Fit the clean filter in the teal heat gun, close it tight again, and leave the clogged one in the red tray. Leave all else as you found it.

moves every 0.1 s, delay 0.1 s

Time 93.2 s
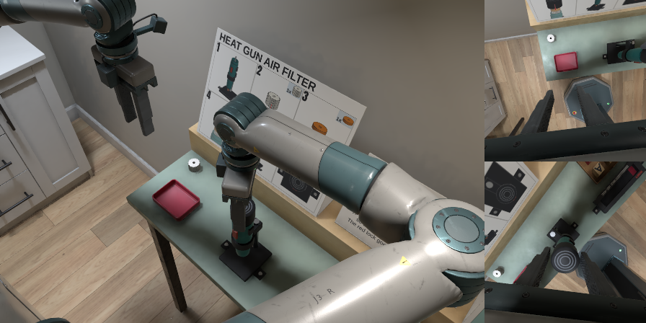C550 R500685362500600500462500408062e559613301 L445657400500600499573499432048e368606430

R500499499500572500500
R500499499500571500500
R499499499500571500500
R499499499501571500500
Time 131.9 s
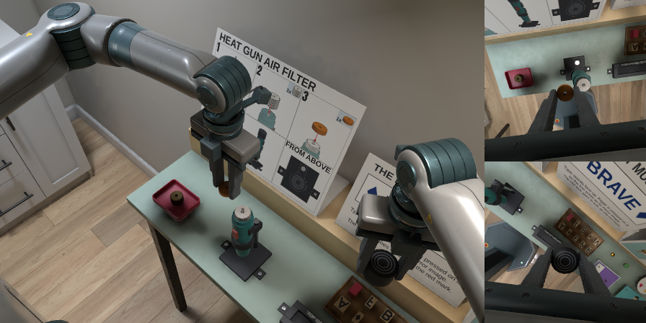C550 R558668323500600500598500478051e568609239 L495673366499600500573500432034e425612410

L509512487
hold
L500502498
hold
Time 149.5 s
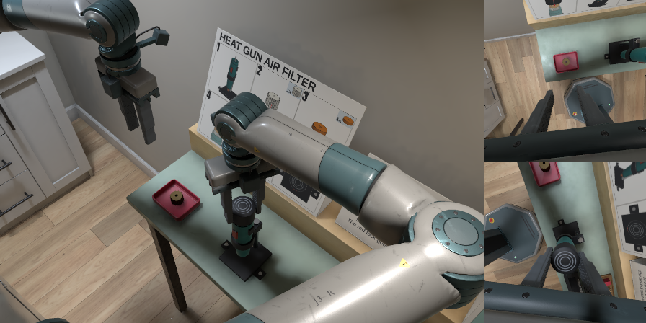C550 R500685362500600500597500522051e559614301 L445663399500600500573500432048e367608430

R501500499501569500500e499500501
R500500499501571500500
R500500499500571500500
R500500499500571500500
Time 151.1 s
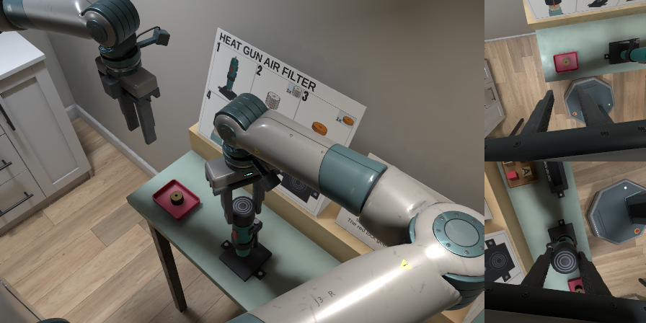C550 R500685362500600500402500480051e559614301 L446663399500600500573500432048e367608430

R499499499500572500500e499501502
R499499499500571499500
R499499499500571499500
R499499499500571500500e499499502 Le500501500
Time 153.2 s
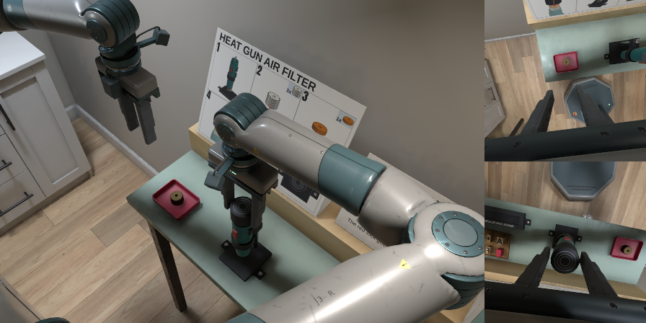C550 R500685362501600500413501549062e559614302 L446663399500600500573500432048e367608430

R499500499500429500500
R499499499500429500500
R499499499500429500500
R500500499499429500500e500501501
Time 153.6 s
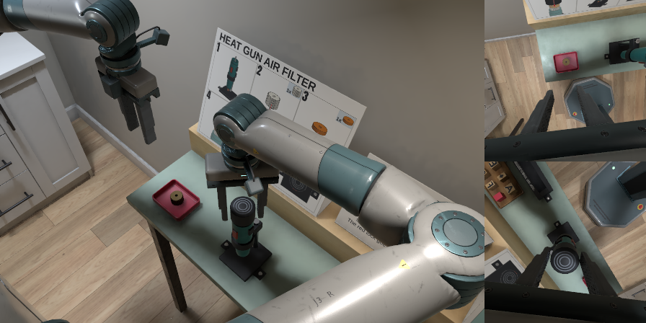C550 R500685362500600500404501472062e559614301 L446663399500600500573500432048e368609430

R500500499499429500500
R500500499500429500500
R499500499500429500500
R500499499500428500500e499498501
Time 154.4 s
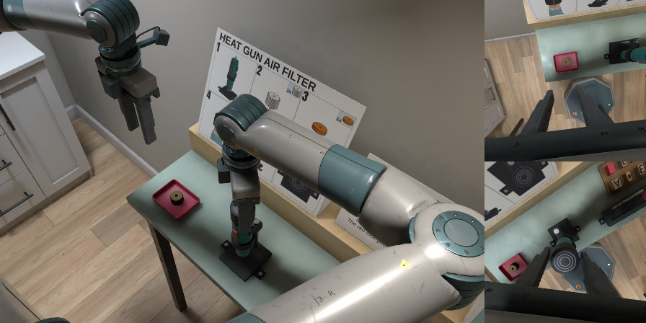C550 R500685362500600500530500405062e559614301 L446663399500600500573500432048e367608430

R499499499500429500500e498499503
R499499499500429500500
R499499499500429499500
R499499499500429499500
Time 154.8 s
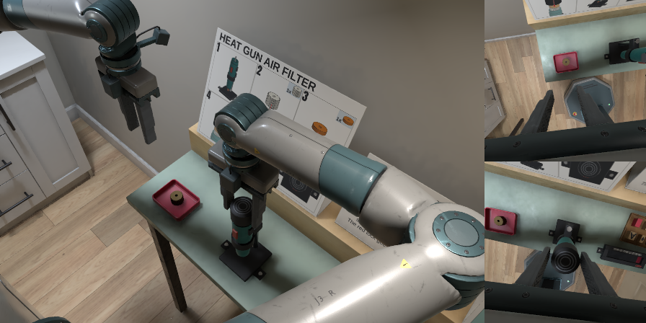C550 R500685362500600500589500455062e559614301 L446663399500600500573500432048e367608430

R499499499500428499500
R499499499499431500500
R499500499499449500500
R500499499500470500500
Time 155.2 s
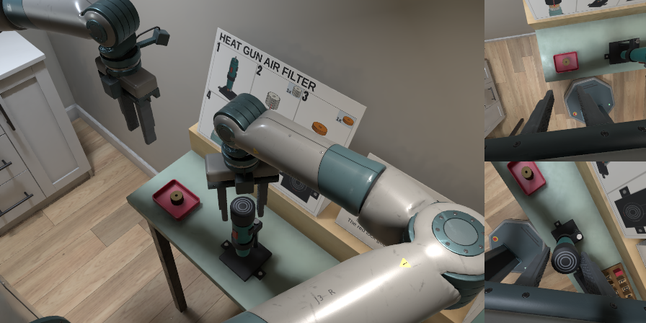C550 R500685362500600500595500531062e558614302 L446663399500600500573500432048e367608430

hold
hold
R499499499
hold
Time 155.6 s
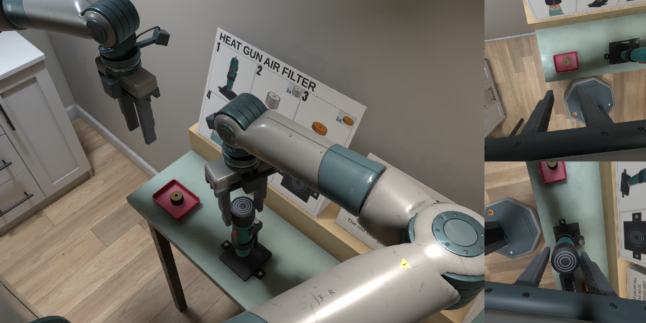C550 R500685362500600500588500547062e559614301 L446663399500600500573500432048e367608430

R499500499500500500479
hold
hold
hold
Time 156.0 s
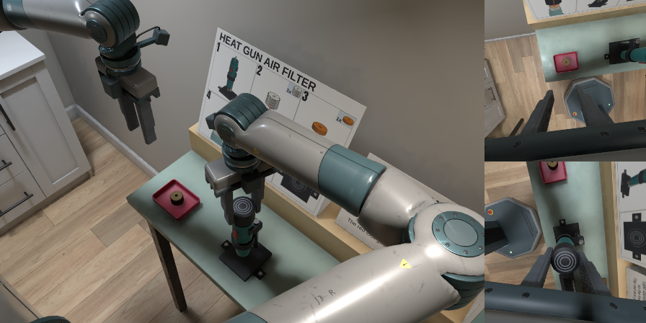C550 R500685362500600500588500547051e559614302 L446663399500600500573500432048e367608430

R499499499500510500500
R500499499500531500500
R500500499500551500500
R500500499500564500500
R500500499500569500500e500500501
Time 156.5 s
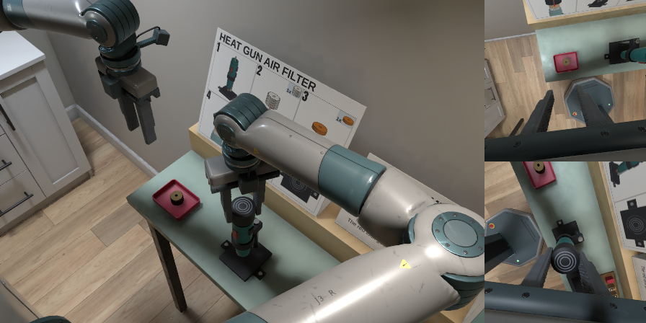C550 R500685362500600500599500514051e559615301 L446663399500600500573500432048e367608430

R499500499500571500500
R500500498500571500500
R500500498500571500500
R500500498500571500500
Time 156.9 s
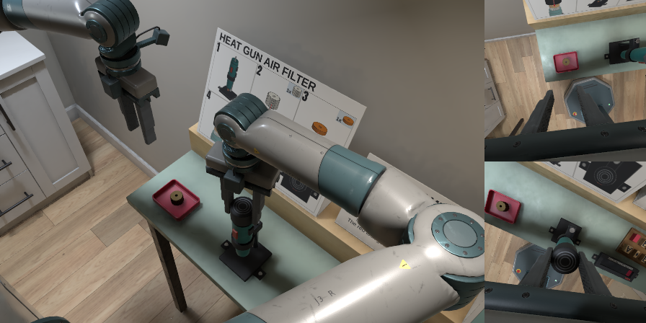C550 R500685362500600500580500439051e559615301 L446663399500600500573500432048e367608430

R500499498500571500500
R500499498500571500500e500500500
R500499499500571500500
R500500499500572499500
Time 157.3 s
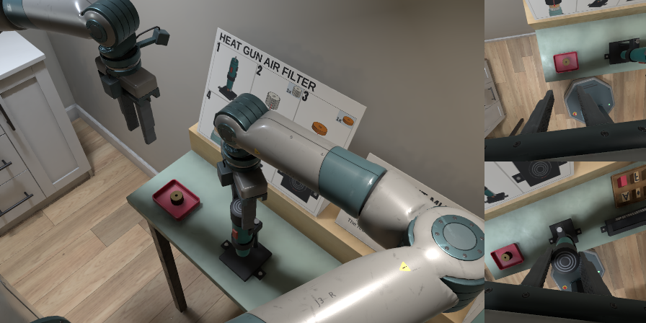C550 R500685362500600500513500401051e559616301 L446663399500600500573500432048e367608430

R500499499500572499500
R499499499501572499500
R499499499500571499500
R499500500500571499500e499500503
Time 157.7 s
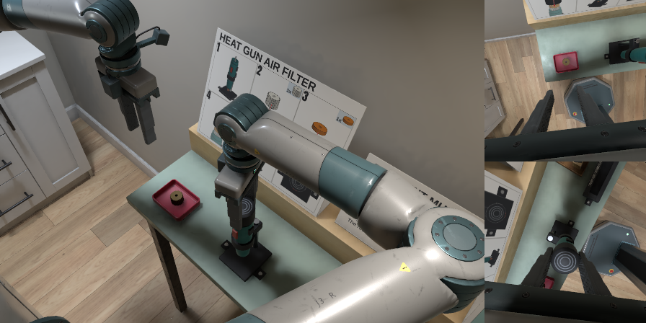C550 R500685362500600500438500422051e559617301 L446663399500600500573500432048e367608430

R500500500500571499500
R500500500500571499500
R500500500500571499500
R500500500500572499500
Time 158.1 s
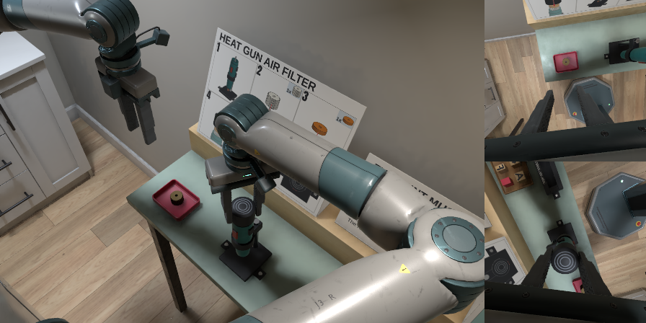C550 R500685362500600500401500489051e559617301 L445663399500600500573500432048e368608430

R500499499500572499500
R500499499500572499500e499500502
R500499499500571499500
R500499499500561499500
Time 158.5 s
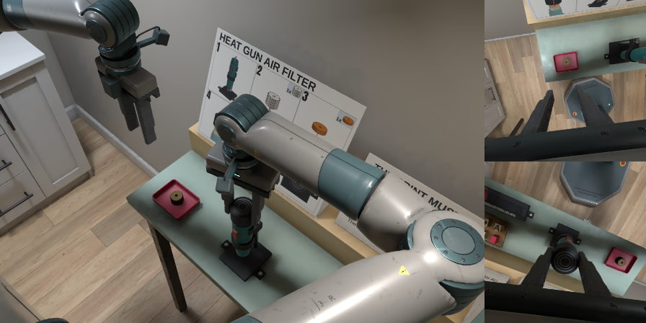C550 R500685362500600500423500564051e559617301 L446663399500600500573500432048e368608430

R500499499500540499500
hold
R500499499500508499500
hold
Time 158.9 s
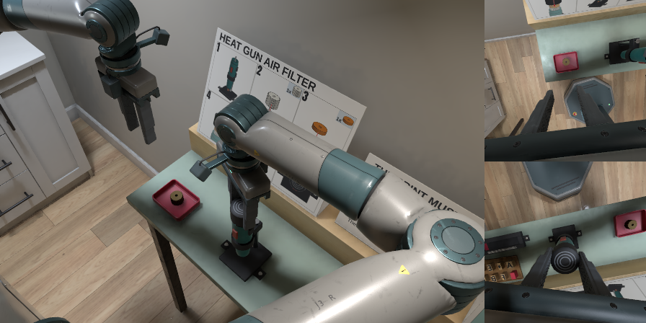C550 R500685362500600500458500591051e559618301 L445663399500600500573500432048e367608430

hold
hold
R500499499500500499515
R500499499500500499511
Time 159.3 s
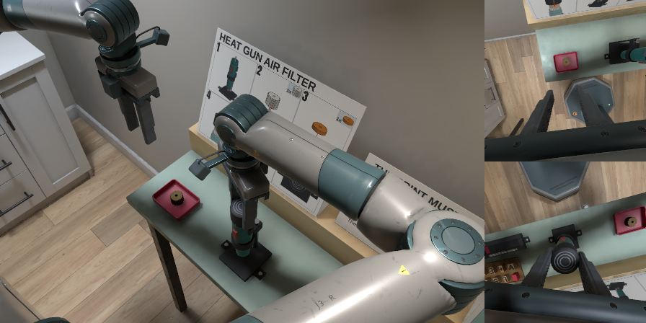C550 R500685362500600500459500591059e559618301 L445663399500600500573500432048e367608430

R500499499
hold
R499499499500497500500
R500499499500480500500
R500499499500459500500
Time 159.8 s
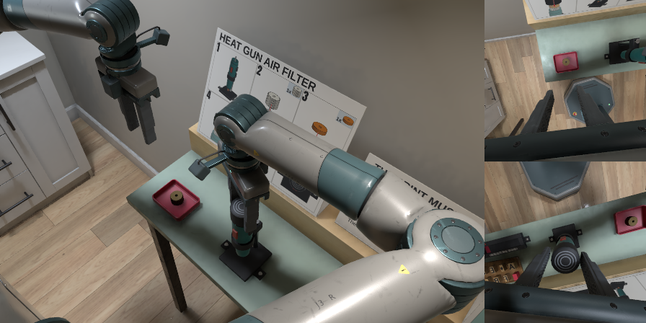C550 R500685362501600500458500591062e559617301 L446663399500600500573500432048e368608430

R500499499500442500500
R500500499500433500500
R499499499500430500500e500499500
R499499499499429500500
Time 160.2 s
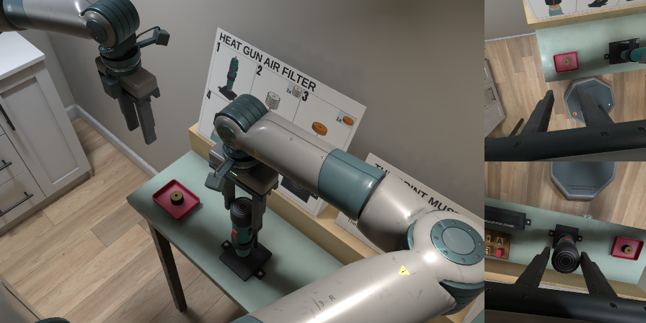C550 R500685362500600500413500549062e559618301 L446663399500600500573500432048e367608430

R499499499500429500500
R499500499500429500500
R499500499500429500500
R500499500500429500500e499496502
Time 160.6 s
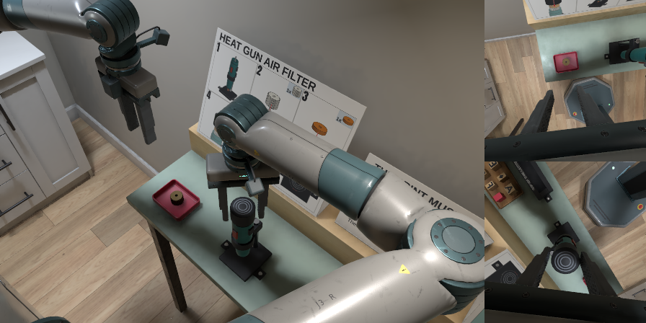C550 R500685362500600500404500472062e559618301 L446663399500600500573500432048e367608430

R500499500500429500500
R500499500500429500500
R500498499500429500500
R499499498500429500500
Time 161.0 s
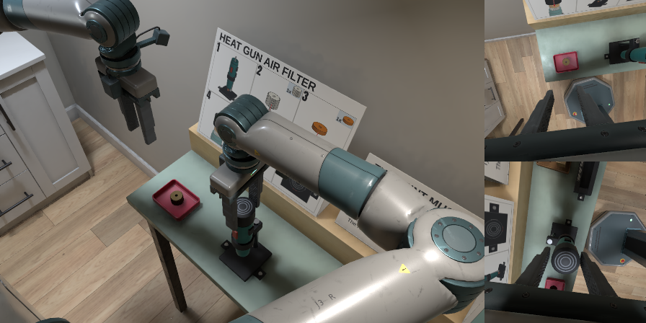C550 R500685362500600500453500412062e559617301 L445663399500600500573500432048e367608430

R499499498499429500500
R499499499500429499500e499498502
R499499499500429499500
R499499499500429500500
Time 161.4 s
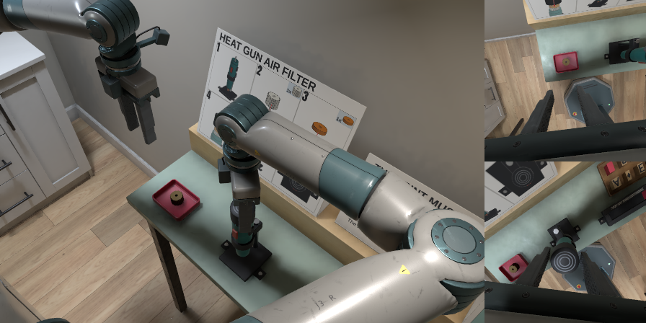C550 R500685362500600500529500404062e559616301 L446663399500600500573500432048e368608430

R499500499499429500500
R499500499499429500500
R500499499500429500500e499497502
R500499499500429500500
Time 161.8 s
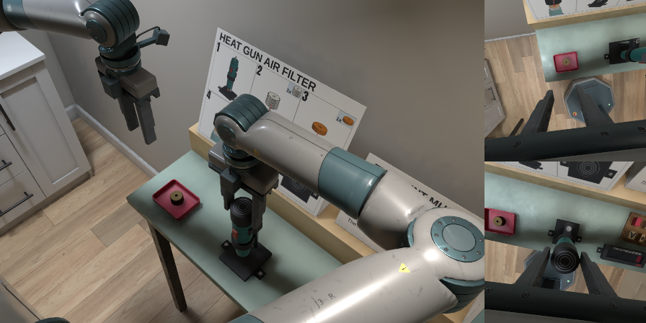C550 R500685362500600500589500454062e559616301 L446663399500600500573500432048e367608430

R500499499500429500500
R499499498500432500500
R499499499500449500500
hold
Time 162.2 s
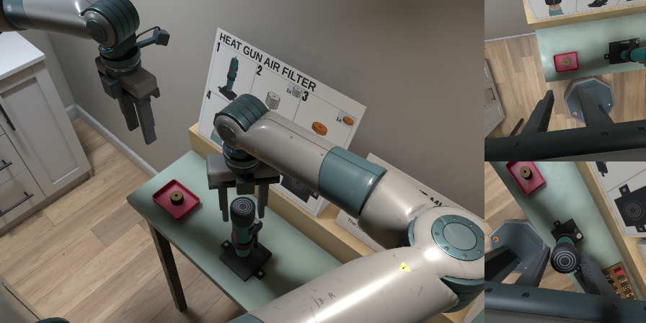C550 R500685362500600500596500529062e559616301 L446663399500600500573500432048e367608430

hold
R499499499500496500500
hold
hold
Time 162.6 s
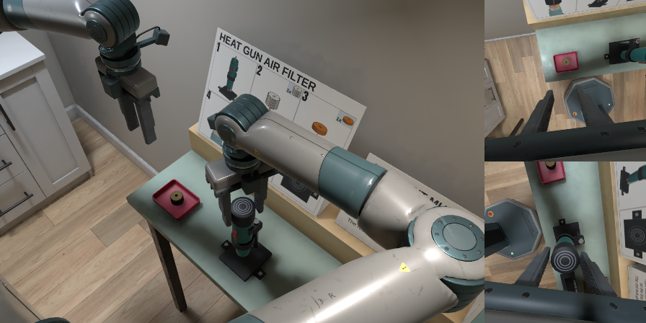C550 R500685362500600500589500545062e559616301 L446663399500600500573500432048e367608430

hold
R500499499500500500480
hold
hold
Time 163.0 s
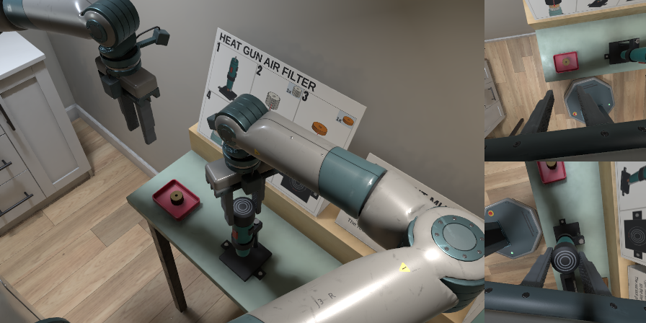C550 R500685362500600500589500545051e559616301 L446663399500600500573500432048e367608430

hold
R500499499500510499500
R500499499500532499500
R500499499501552499500e500499501
R500500498501565499500
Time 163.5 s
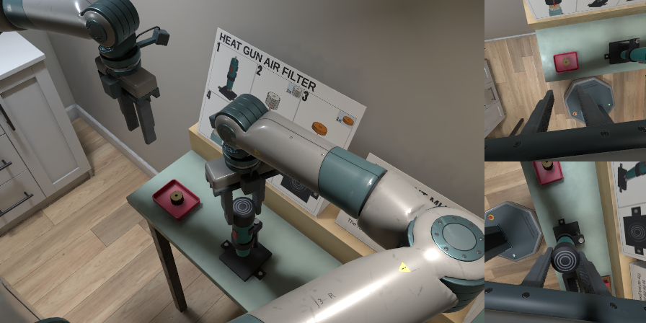C550 R500685362500600500596500528051e559616301 L446663399500600500573500432048e367608430

R500500498500570499500
R500500499500572499500
R501500499500573499500
R501500499500573499500e499500502
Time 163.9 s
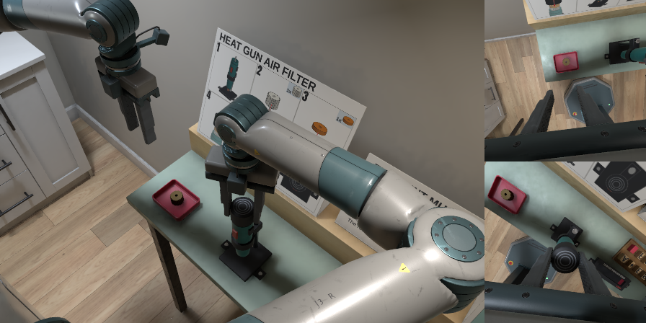C550 R500685362500600500588500453051e559617301 L445663399500600500573500432048e367608430

R501500499500573499500
R501500499500573499500
R501500499500573499500
R501500499500573499500e500500501
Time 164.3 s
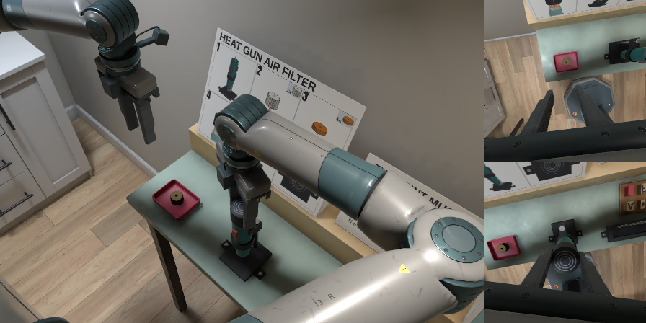C550 R500685362500600500527500404051e559617301 L445663399500600500573500432048e367608430

R501500499500572499500
R501500499500572499500
R501500499500573500500
R501500498500573500500
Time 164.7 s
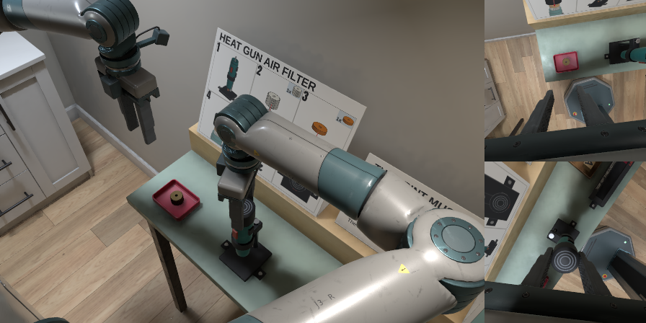C550 R500686362500600500449500414051e559617301 L445663399500600500573500432048e368608430

R501500498500573500500e500502500
R500500498500573500500
R500500498500573500500
R500500498500573500500e498501503
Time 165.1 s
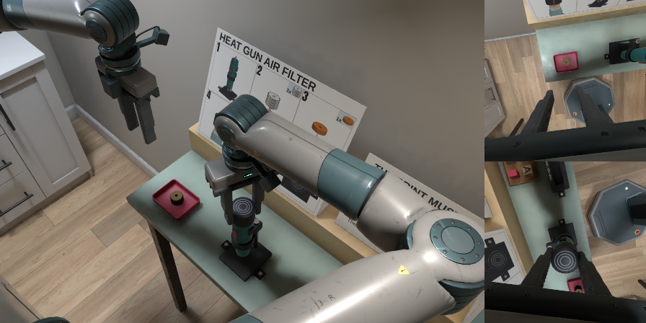C550 R500686362500600500402500478051e559618301 L445663399500600500573500432048e367608430

R500500498500568500500
R500500498500557500500
R500500498500546500500
R499500498500536500500
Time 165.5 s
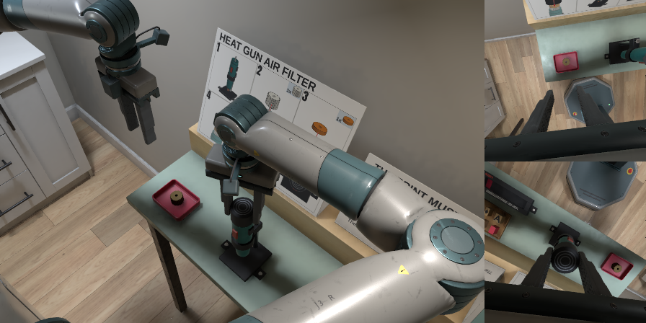C550 R500686362500600500413500548051e559618301 L445663399500600500573500432048e368608430

R499500498500528500500
R499500498500522500500
R499499498500518500500
R499499498500516500500
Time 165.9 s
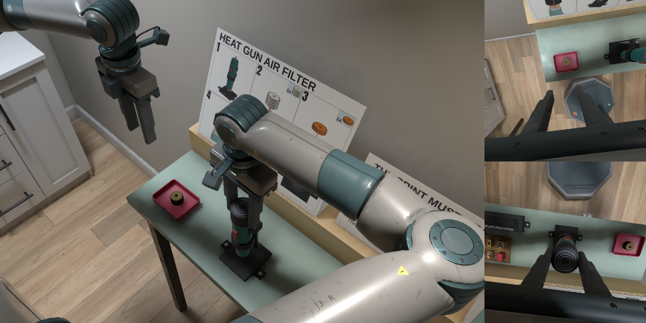C550 R500686362500600500432500573051e559618301 L446663399500600500573500432048e368608430

R499499498500514500500
R499499498500512500500
R499499498500509500500
R499499498500506500500
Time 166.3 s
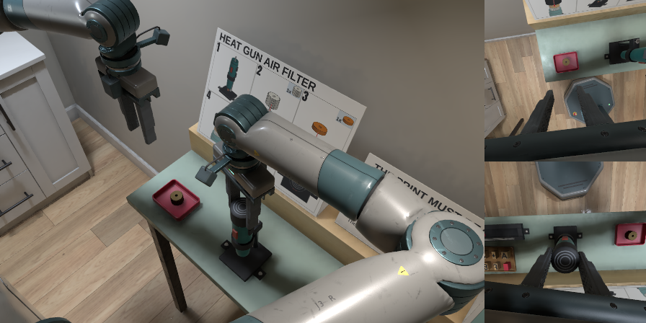C550 R500686362500600500443500582051e559619301 L446663399500600500573500432048e368608430

hold
hold
hold
R499499498500503500500
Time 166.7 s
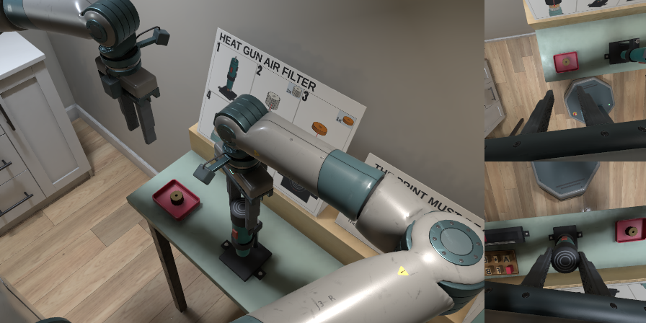C550 R500686362500600500446500584051e559619301 L446663399500600500573500432048e368608430

R499499498500505500500
R499499498500507500500
R499499499500508500500
hold
